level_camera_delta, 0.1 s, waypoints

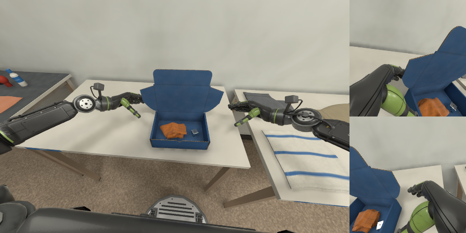R 273 395 367, -81 58 7, 9 0 100, 96, tips 15 -12 123, 21 104 125, 4 106 126, -12 107 121, -28 104 102. L -161 393 415, 81 58 -7, -8 0 -100, 96, tips 15 12 123, 21 -106 124, 4 -106 125, -13 -107 122, -28 -104 103. Base. Head 5 48. Camera 1354, 0 75 67, 100 0 0

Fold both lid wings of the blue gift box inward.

R500500500500500500500t500500500i500502499m500500500r500501500l500500500 L503500486500501500500t501500500i500501500m500500500r500500500l500499500 B500500500 E503499
